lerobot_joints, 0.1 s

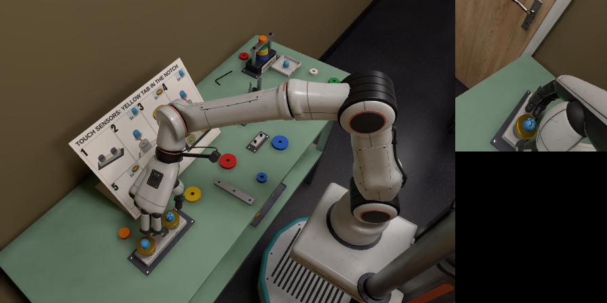R joints -24 14 98 21 72 -109, 499 345 924, -1 0 -100, -9 100 0, 60, tips 22 26 177, 34 107 178, 9 107 178, -14 57 94, -30 55 84. Torso joints 383. Camera 134 556 1749, 35 -47 -81, -82 -57 -2
{"j1.pos": -24.3, "j2.pos": 14.2, "j3.pos": 98.3, "j4.pos": 20.6, "j5.pos": 71.8, "j6.pos": -108.5, "grip.pos": 44, "thumb_x.pos": 21.5, "thumb_y.pos": 25.6, "thumb_z.pos": 176.9, "index_x.pos": 33.8, "index_y.pos": 106.9, "index_z.pos": 178.2, "middle_x.pos": 9.3, "middle_y.pos": 107.3, "middle_z.pos": 178.1, "ring_x.pos": -14.1, "ring_y.pos": 57.5, "ring_z.pos": 93.6, "little_x.pos": -30.1, "little_y.pos": 55.4, "little_z.pos": 84.4, "t1.pos": 383.3}

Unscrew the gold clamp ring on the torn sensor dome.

{"j1.pos": -25.9, "j2.pos": 8.0, "j3.pos": 106.3, "j4.pos": 24.7, "j5.pos": 56.1, "j6.pos": -88.9, "grip.pos": 44, "thumb_x.pos": 21.7, "thumb_y.pos": 25.9, "thumb_z.pos": 176.9, "index_x.pos": 33.8, "index_y.pos": 106.4, "index_z.pos": 178.1, "middle_x.pos": 9.3, "middle_y.pos": 107.5, "middle_z.pos": 178.1, "ring_x.pos": -14.1, "ring_y.pos": 57.5, "ring_z.pos": 93.3, "little_x.pos": -30.4, "little_y.pos": 55.3, "little_z.pos": 84.7, "t1.pos": 383.3}
